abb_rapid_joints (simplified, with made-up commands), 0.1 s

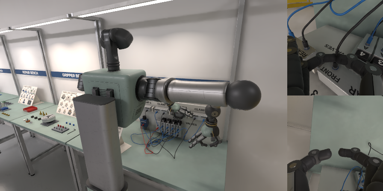R joints 67 111 -88 136 -66 -8 3, 248 -467 222, 8 3 -100, -35 94 0, 12, tips 0 -16 129, 23 102 129, 0 14 131, -23 103 129. L joints 67 1 -80 81 -55 -26 65, 520 -243 233, 23 -55 -80, 2 83 -56, 0, tips 0 8 128, 23 -84 143, 0 -4 129, -23 -78 146. Torso joints 923. Base. Camera -587 -534 793, 83 47 -31, 48 -87 -5
T_ROB_R: MoveAbsJ [67.2,111.2,-87.6,135.6,-66.2,-8.0,2.5], v10, fine, tool0;
T_ROB_R: g_MoveTo 11.5;
T_ROB_R: Set_thumb [0.0,-15.6,128.9];
T_ROB_R: Set_index [23.0,102.4,128.9];
T_ROB_R: Set_middle [0.0,13.6,130.7];
T_ROB_R: Set_ring [-23.0,102.6,129.0];
T_ROB_L: MoveAbsJ [67.3,0.8,-79.9,80.8,-55.2,-25.7,64.6], v10, fine, tool0;
T_ROB_L: g_MoveTo 0.0;
T_ROB_L: Set_thumb [0.0,8.1,127.8];
T_ROB_L: Set_index [23.0,-83.5,143.4];
T_ROB_L: Set_middle [0.0,-3.7,129.3];
T_ROB_L: Set_ring [-23.0,-77.7,145.5];
Set_torso [923.1];
Set_base [0.0,0.0,0.0];

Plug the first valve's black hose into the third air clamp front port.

T_ROB_R: MoveAbsJ [67.2,110.5,-87.5,135.2,-66.4,-8.0,2.7], v30, fine, tool0;
T_ROB_R: g_MoveTo 11.3;
T_ROB_R: Set_thumb [0.0,-15.4,128.8];
T_ROB_R: Set_index [23.0,102.1,129.7];
T_ROB_R: Set_middle [0.0,14.1,130.3];
T_ROB_R: Set_ring [-23.0,103.1,128.7];
T_ROB_L: MoveAbsJ [68.2,0.4,-79.4,77.9,-54.8,-24.3,63.1], v150, fine, tool0;
T_ROB_L: Set_thumb [0.0,-3.1,121.1];
T_ROB_L: Set_index [23.0,-87.6,140.3];
T_ROB_L: Set_middle [0.0,12.8,117.2];
T_ROB_L: Set_ring [-23.0,-77.5,145.6];
Set_base [-0.1,0.0,0.0];
